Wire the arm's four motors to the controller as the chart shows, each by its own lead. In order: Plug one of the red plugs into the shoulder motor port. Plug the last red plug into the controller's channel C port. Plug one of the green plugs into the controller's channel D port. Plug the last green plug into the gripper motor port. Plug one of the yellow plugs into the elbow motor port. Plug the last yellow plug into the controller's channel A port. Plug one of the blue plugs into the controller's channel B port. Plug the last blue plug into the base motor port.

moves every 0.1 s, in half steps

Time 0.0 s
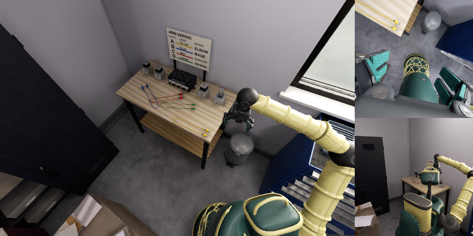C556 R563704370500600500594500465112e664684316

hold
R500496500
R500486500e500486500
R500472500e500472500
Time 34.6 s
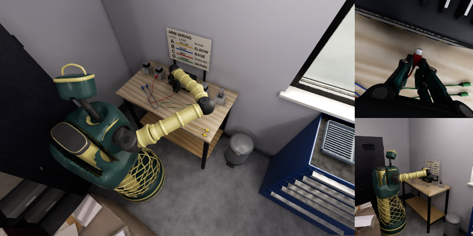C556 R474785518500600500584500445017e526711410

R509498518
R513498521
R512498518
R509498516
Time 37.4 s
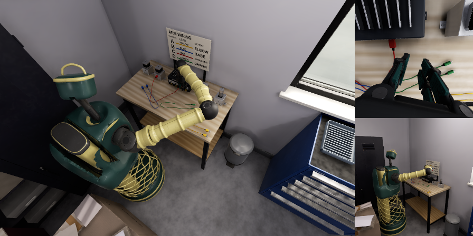C556 R490769509500600500557500418032e529705395

R538498436498554499500
R539502435497552501500
R542506434499552502500
R543510435500552500500
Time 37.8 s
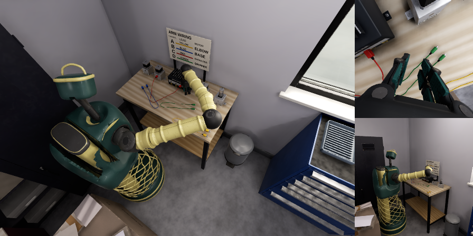C556 R499770495500600500519500402032e531706379

R543516439498550499500
R535528451498540499500
R527542460498528499500e508530459
R514544476500514500500e506526477
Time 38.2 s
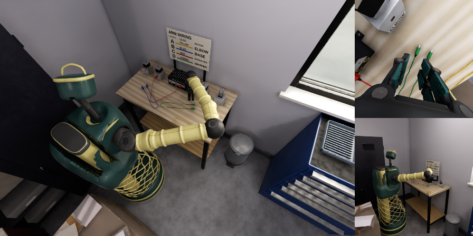C556 R507776483500600500489500401032e533710366

R504536491500504500500e503514492
R498518499
hold
hold
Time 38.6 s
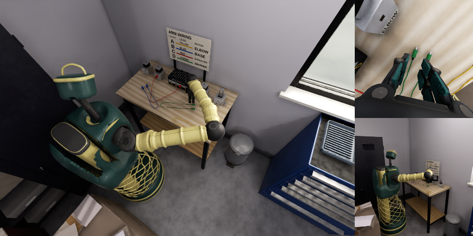C556 R507781482500600500487500401032e534712365

hold
R497518505500502500500
R497536508500504500500
R498546506500504500500
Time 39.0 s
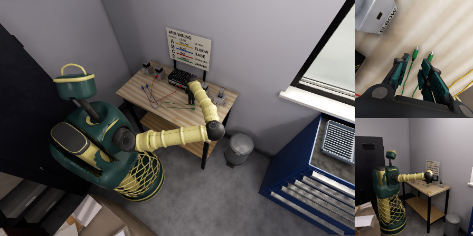C556 R507785483500600500485500401032e534713367

R499546504
R497542501500502500500
R497536498
R498524499
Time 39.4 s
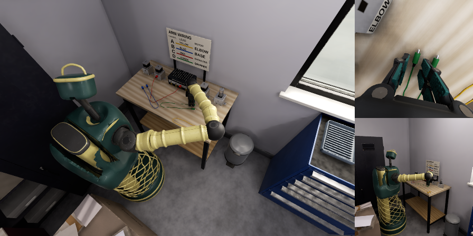C556 R507794483500600500484500401032e534716368

R500514500
hold
hold
R500500500500500500468
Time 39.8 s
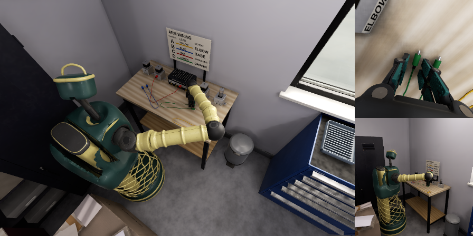C556 R507796483500600500484500401032e534716368

hold
hold
hold
R497498501
hold
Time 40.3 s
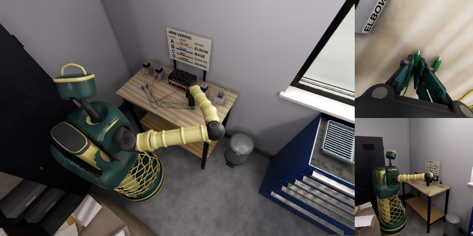C556 R507796483500600500484500401012e534716368

hold
hold
R500482500
R500464500500498500500
R492444504500486500500e497486501
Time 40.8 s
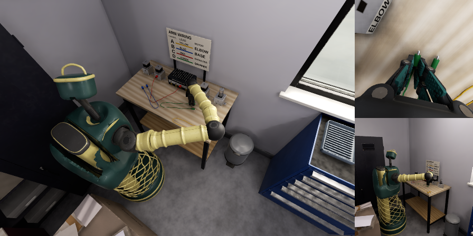C556 R507793483500600500484500401012e534715368

R483434511500474500500e497482505
R473444518500458500500e496480517
R465460527500446500500e495484533
R459476533498440499500e496488543
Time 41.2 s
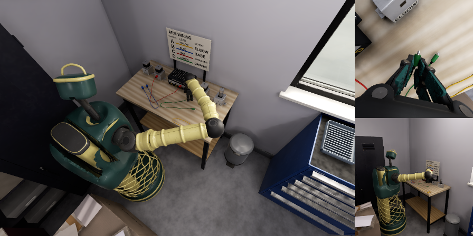C556 R502781487500600500515500401012e533711371

R455488535500440500500
R452498536500440500500
R454504537500440500500
R456508541500440500500
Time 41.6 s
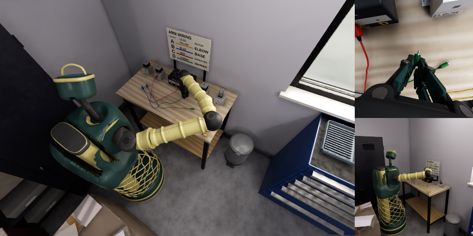C556 R492780495500600500558499418012e532709382

R460510543500444500500
R466514552502454501500
R474518557502466501500
R492520552500482500500
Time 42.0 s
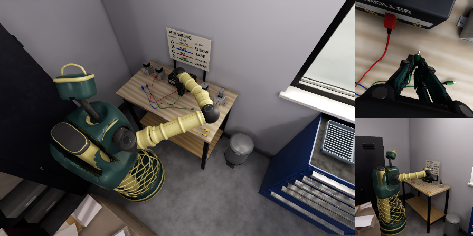C556 R485783506500600500582500443012e530710395

R508514539e495514533
R509506518
R504502505
hold
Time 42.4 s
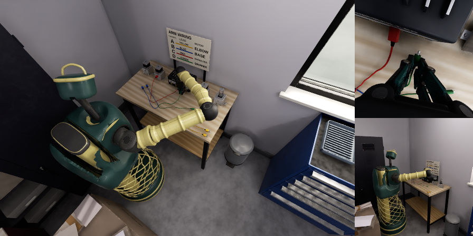C556 R486785511500600500583500445012e529712400

hold
R504500508
R509500516
R509502518500498500500
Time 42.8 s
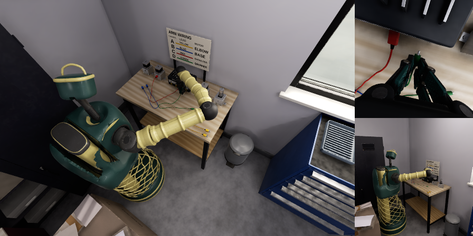C556 R487785513500600500583500445012e529712401

R509502516
R509500511
R508500510
R508500510
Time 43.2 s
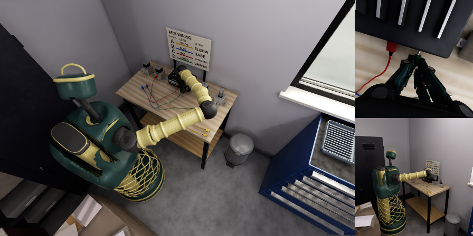C556 R489786515500600500584500446012e528712403

R506500513
R506498513
R507498512
R508498510
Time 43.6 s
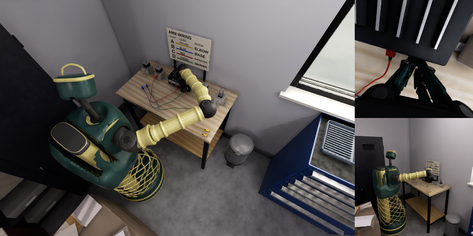C556 R490786518500600499584500446012e528712405

R509498511
R509498511
hold
hold
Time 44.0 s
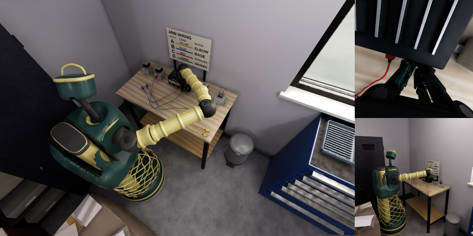C556 R491786519499600499584500446012e527712406

R500498500
R496498495503502499520
hold
hold
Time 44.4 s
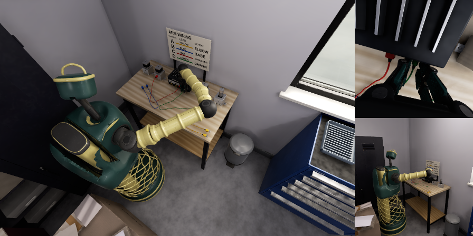C556 R491786518500600500584500445030e528712405

R499498497
R501498498
R498484499
R495468497
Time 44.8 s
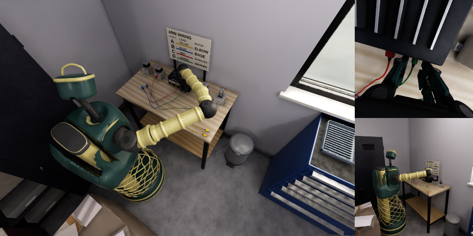C556 R491784518500600500584501445032e528712404

R498448482498502499500
R504438464498510499500
R511446447500526500500
R519464436500542500500
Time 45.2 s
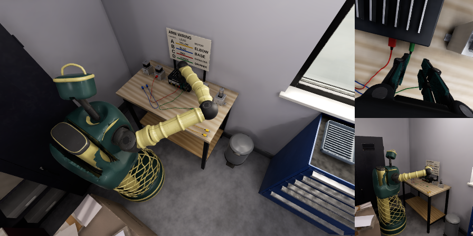C556 R492773511500600500578500437032e529706396

R521480432500552500500
R517488435499554502500e512502436
R518494433497554501500
R521500432498554499500
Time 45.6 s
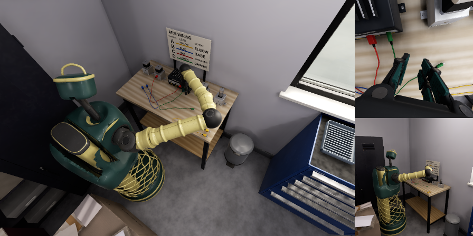C556 R496770496500600500547500412032e531706381

R519504431500554500500
R519504431499554502500
R518506433499552502500
R518514437498550499500
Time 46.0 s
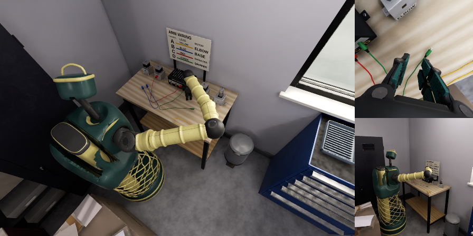C556 R501771481500600501508501400032e533707364

R515528448498540499500
R511542459497530501500
R507542476499516502500e504526476
R504536491e504522491
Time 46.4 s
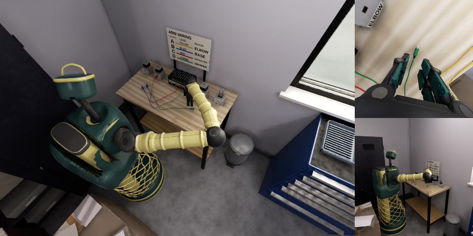C556 R504779472500600500484500401032e533712355

R501520498
hold
hold
hold
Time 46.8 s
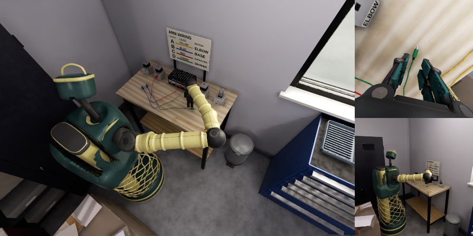C556 R504781471500600500484500401032e533713355

R499516502500502500500
R497534501
R497546501500502500500
R497548501
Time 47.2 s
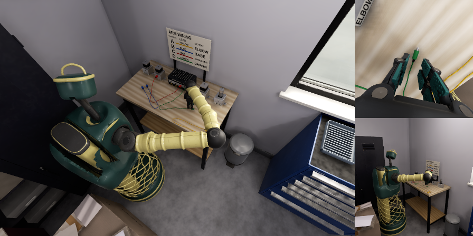C556 R504788471500600500483500401032e534715356

R500544500501502498500
R500534500
R501522498500500500500
R498512499
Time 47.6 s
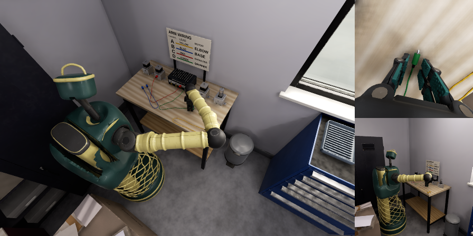C556 R504796471500600500482500402032e534717357

hold
hold
R500500500500500500468
R500500500
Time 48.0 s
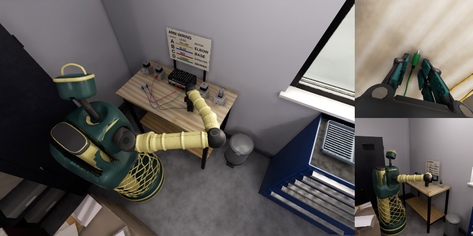C556 R504796471500600500482500402030e534717357

hold
hold
hold
hold
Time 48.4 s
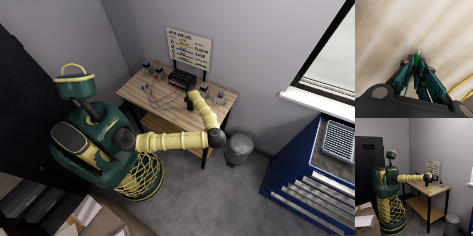C556 R504796471500600500482500402012e534717357

R499482502
R502464501
R508446496500494500500
R518436491500486500500e497492476
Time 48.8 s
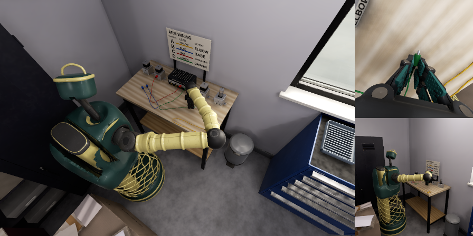C556 R505787471500600500486500401012e534715355

R537446488498470499500
R555464486498454499500
R566482484500446500500
R570492482500446500500
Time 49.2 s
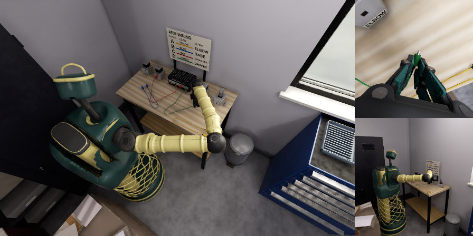C556 R518781467499600500520500402012e533716349

R568500481498446499500
R567504482499444497500
R566504484501444498500
R566504484500446500500
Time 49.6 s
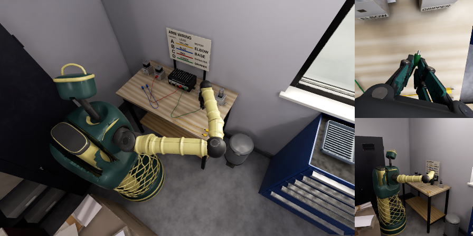C556 R533781463499600500559501419012e533718343

R566504484498446499500
R568504488499448497500e501516488
R573508495501462498500
R572514507501476498500
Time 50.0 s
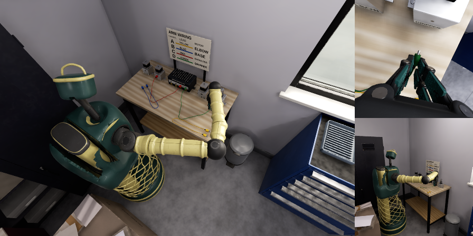C556 R549783461499600500582501442012e533721342

R553514518
R529510524499496497500
R509502518
hold
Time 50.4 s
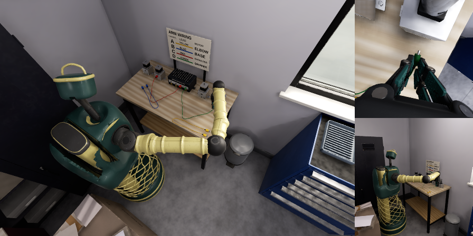C556 R555785465500600500584500445012e534720347

hold
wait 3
R497498501
hold
hold
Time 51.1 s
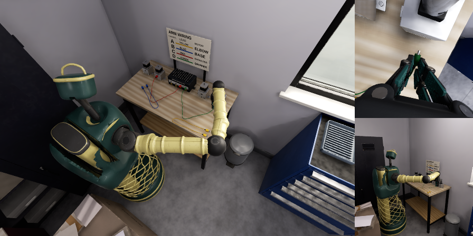C556 R555785465500600500584500445012e534720347

R498500513
R502502523
R506502528
R509500523502502501500
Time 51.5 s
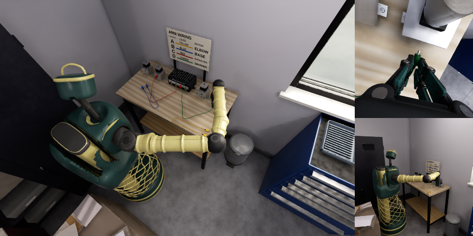C556 R555786469500600500584500445012e534720351

R509498516
R507498512500500500500
R506500516
R506500516
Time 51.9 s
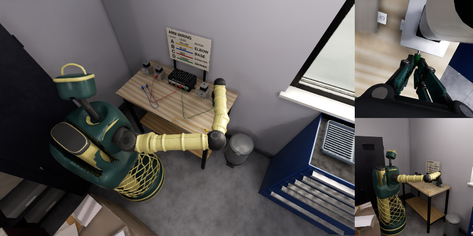C556 R557786472499600500583500445012e534719355

R508500513
R507500514
R507500514
R509502516
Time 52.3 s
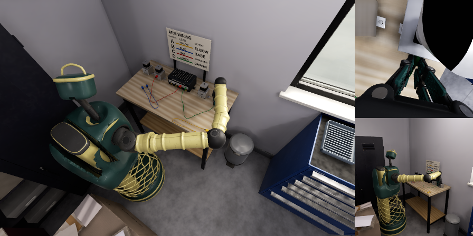C556 R559785474499600499583500445012e534718357

hold
hold
R502500504
R500500500503500499520
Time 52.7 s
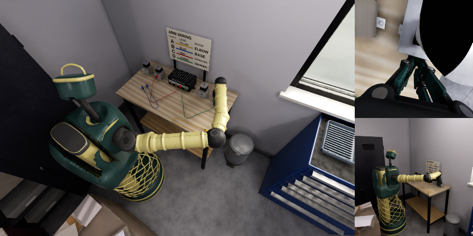C556 R559785474499600499583500445012e534718357

hold
hold
R499498497
R499496494501500498504
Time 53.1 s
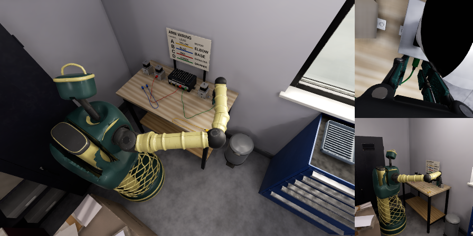C556 R559786474499600500583501445032e535719357

R496482495
R492466494
R483446482498504499500
R477436463498512499500
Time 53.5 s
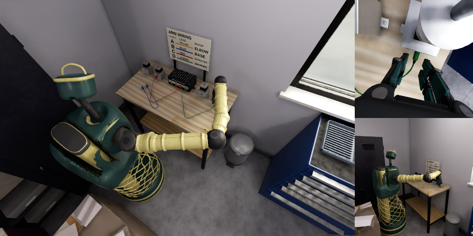C556 R558779472500600500583500444036e534717354

R471446442500528500500
R466466432499544502500
R463482430499554502500
R462490431499558502500
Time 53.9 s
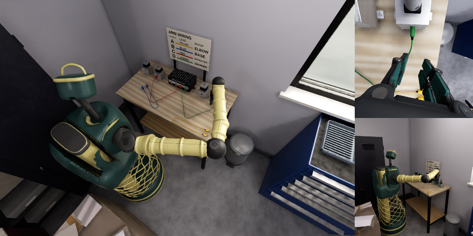C556 R551770458500600500563500422036e532717339

R460496430499558502500
R463498430499558502500e485532432
R464500431499560502500
R466500429497560501500
